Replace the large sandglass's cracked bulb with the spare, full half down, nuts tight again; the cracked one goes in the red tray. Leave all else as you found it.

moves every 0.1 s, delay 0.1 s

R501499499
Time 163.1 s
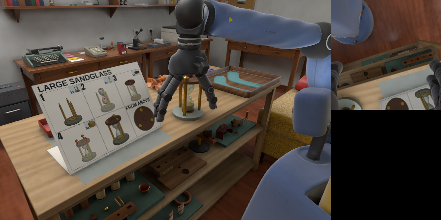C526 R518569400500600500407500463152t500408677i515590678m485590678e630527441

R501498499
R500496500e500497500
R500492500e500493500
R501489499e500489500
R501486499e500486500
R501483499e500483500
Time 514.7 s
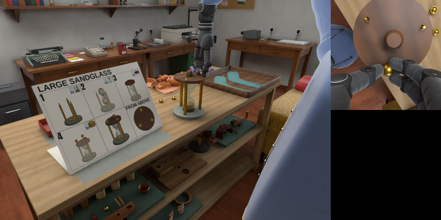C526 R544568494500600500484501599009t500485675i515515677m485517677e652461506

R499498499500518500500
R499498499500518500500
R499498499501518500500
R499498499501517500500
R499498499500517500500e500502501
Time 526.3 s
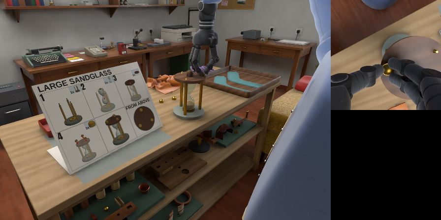C526 R545567495500600500402500478007t500485676i515513677m485516677e653464508

R500501499500507500500
R499502498500514500500e500503502
R499502498500517500500
R500501499500517500500
R500501499500511500500
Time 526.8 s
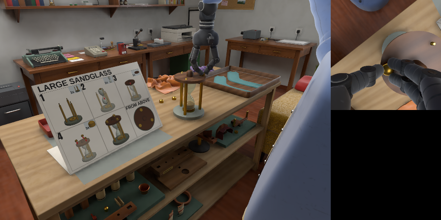C526 R545567495500600500400500498007t500485676i515512677m485517677e653464508

hold
hold
R500501499500507500500
R500501499500514500500e500502503
R500501499500517500500
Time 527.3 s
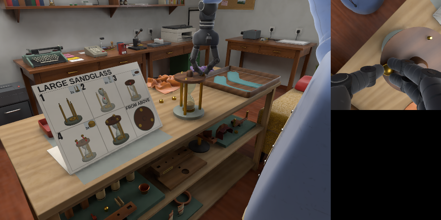C526 R545567495500600500401500511007t500485675i515512676m485517677e653465509

R500501499500517500500
R500501500500511500500
hold
hold
hold
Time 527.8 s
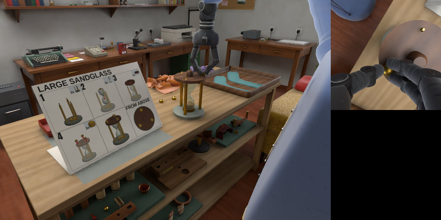C526 R545567494500600499404500530007t500485676i515510676m485518677e653466510

Rt500501500i500501500m500499500
Rt500499500m500501500
Rt500498500i500502500m500502500
Rt500496500i500504500m500504500
Rt500495500i500506500m500505500
Rt500492501i500512502m500507501
Ri500515504m500507501
Ri500516505m500503501
Rm500499500
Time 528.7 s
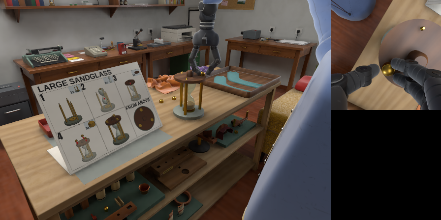C526 R545567495500600500405500530023t500476676i515519676m485525678e653466510

Rm500497500
Ri500509502
R498498499i500509502
R498496499i500510502
R498493499500498499500i500510502
R499493499501489499500e499495495
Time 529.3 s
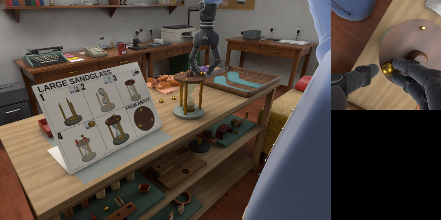C526 R545567495499600500405500530025t500476676i515523678m485523678e654466510

R500493499501478500500
R501495499500465500500i500502500e502496496
R500497500500456500500i500496499
R499499500500453500500i500494499e500496496
R499499499500452500500i500494499
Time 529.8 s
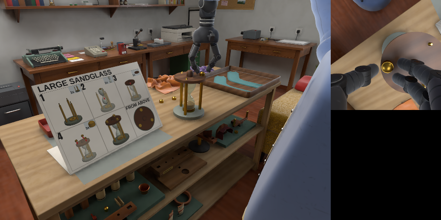C526 R545564495500600500402500482028t500476676i515529679m485523678e654463508

R499498499501452500500e500495496
R500498500501452500500
R499498500500452500500e500495496
R498499499500451500500
R498499499501451500500e499495495
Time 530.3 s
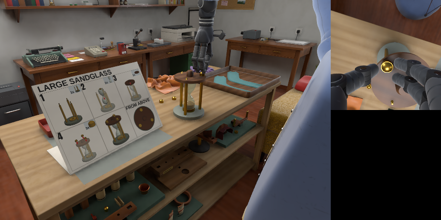C526 R544564496500600500453500412025t500476676i515524678m485523678e653460505

R499499499501452500500
R499498498500452500500e500495495
R498499498500452500500
R498499498500452500500e499495495
R499499498500459500500e500504504
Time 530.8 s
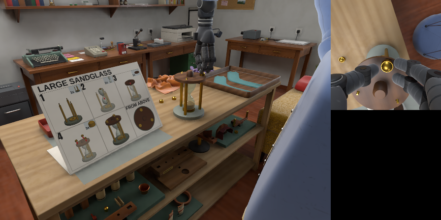C526 R544565496500600500540500409025t500476676i515524678m485523678e652457502

R499499498500468500500e501511510
R500501498500482500500
R500503498
R500504498501499500500
R499505499
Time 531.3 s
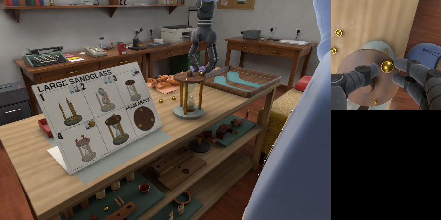C526 R543565496500600500578500438025t500476676i515524678m485523678e652458503

R500504499
R500503498
R500501498
hold
hold
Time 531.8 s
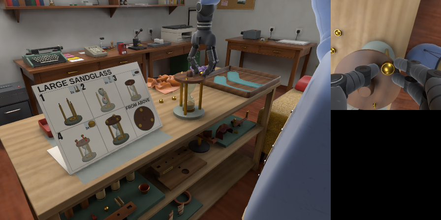C526 R543568496500600500578500438025t500476676i515524678m485523678e651459504

R501499500
hold
hold
R501498499
hold
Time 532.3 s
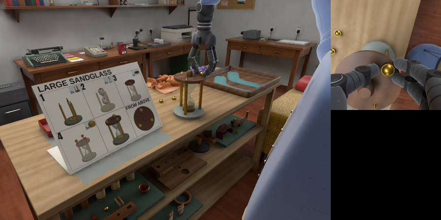C526 R543568496500600500578500438025t500476676i515524678m485523678e651459504

hold
Rt500504500i500496500m500496500
Rt500505500i500495500
Ri500495500m500496500
Rt500505500i500495500m500496500
Rt500505500i500495500m500500501
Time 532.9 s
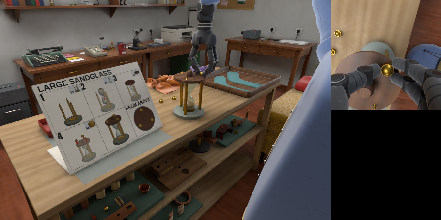C526 R544568496500600500578500438017t500480676i515519678m485520678e652459504

Rt500499500i500495500m500501500
Rt500506497i500495498m500494498
Rt500518492i500487494m500484494
Rt500523489i500483492m500482493
Ri500485493
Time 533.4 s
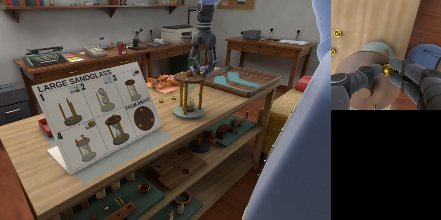C526 R544568496500600500578500438011t500483676i515514677m485518678e652459504

Rt500524489i500485494m500480492
R500499498t500526487i500483493m500478491
Rt500528485i500481492m500475489
Rt500528485
Rt500529485
R500500498500501500500t500525487i500484493m500478490
R500500498500507500500t500522490i500487495m500480492
R500500498499513500500t500518492i500489496m500483493
R500500499499516500500t500514494i500492497m500486494
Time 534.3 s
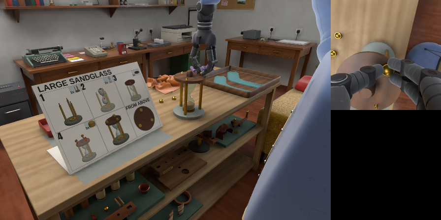C526 R544568496500600500574500433008t500485675i515512677m485518678e652460504

R500500499500516500500t500511496i500496498m500488495
R500500498500510500500t500507498i500499500m500491497
R500500498500504500500t500503500i500502501m500493498
Rt500502499i500503501
hold
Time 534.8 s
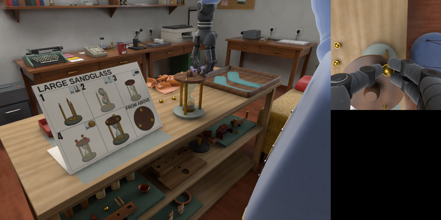C526 R544567497500600500561500421010t500483676i515513677m485519678e652461506

R500501498500502500500
R500501498500508500500e501501502
R500501499500515500500
R500501499500519500500
R500501499500518500500
R499500499500511500500
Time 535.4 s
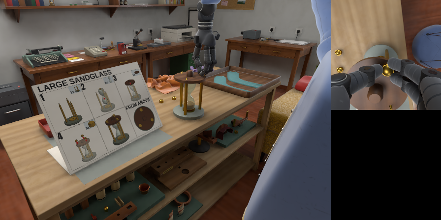C526 R544567497500600500546500411010t500483676i515512676m485519678e652461506

hold
Ri500504502m500492497
hold
Rt500502500i500503502m500494498
Rt500501500i500501501m500498500
Rt500499500i500501500m500501500
Rt500498500i500503500m500502500
Rt500496500i500504500m500503500
Rt500495500i500506500m500504500
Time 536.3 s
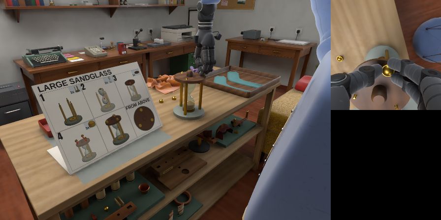C526 R544568497500600500537500407012t500482676i515512676m485521678e652462507

R499500498t500495501i500511502m500505500
Rt500496501i500513503
Ri500513503m500501500
Rt500498500i500505501m500499500
Ri500499500
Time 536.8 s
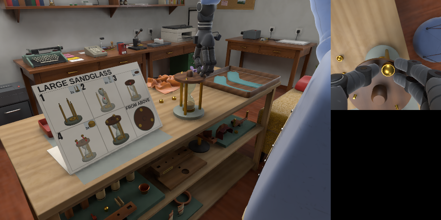C526 R544568497500600500537500407027t500476677i515526678m485525678e652462507

hold
R500498499m500499500
R500495499
R500492499
hold
R500497498
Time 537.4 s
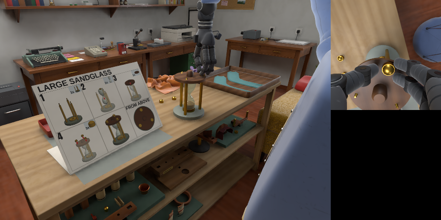C526 R544566497500600500537500407026t500475676i515524678m485524678e653462506

hold
hold
R499489499500499500500e502496495
R498480502500496500500
R493476512501485500500
R488478524501473500500e491489492
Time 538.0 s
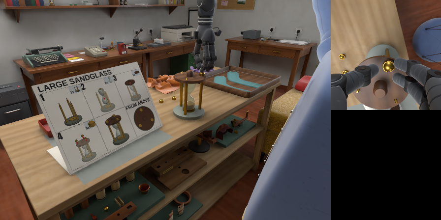C526 R544562497500600500540500408026t500475676i515524678m485524678e653460504

R483484531500466500500
R480491533500464500500e479492495
R478498533501463500500
R477503532501463500500
R475511531501463500500
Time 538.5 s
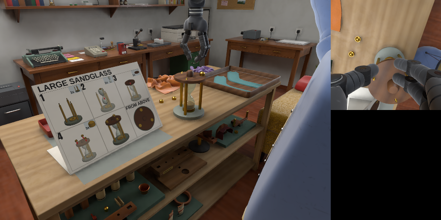C526 R534556514500600499585499447026t500475676i515524678m485524678e644454500

R473517530501464501500e470513513
R473523529501464501500
R476528526501465501500e474522519
R480533520501466501500e478526522
R484538516501468501500
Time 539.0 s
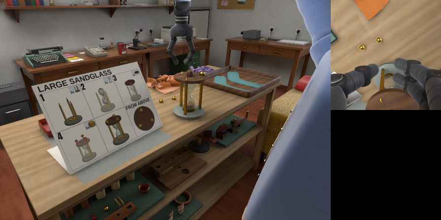C526 R521566530501600499599499511026t500475676i515524678m485524678e627460505

R486541511501471501500e486531524
R489543506501476501500e490535526
R494546503501481501500e494540529
R497544500501486501500
R499540499501490501500
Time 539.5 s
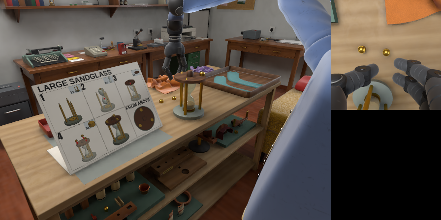C526 R514588536501600499582500557026t500475676i515524678m485524678e619475517

R500533498500494501500
R500527499500496501500e499526515
R500522500e500529517
R500518500500499500500
R499512499
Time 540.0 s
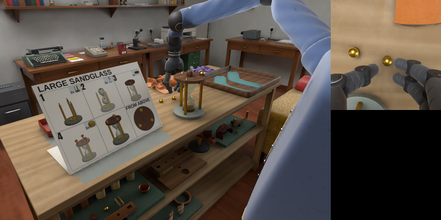C526 R514606537500600499575500566026t500475676i515524678m485524678e618488525

R499505498
hold
hold
hold
hold
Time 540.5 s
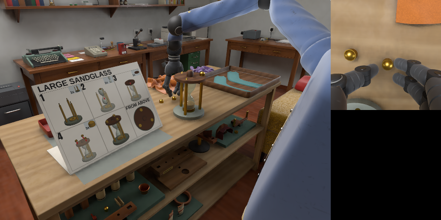C526 R513610537500600499575500566026t500475676i515524678m485524678e618490526

hold
hold
R500499499
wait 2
R500498499
hold
R500501499
R500506498
R500509498
R500509499
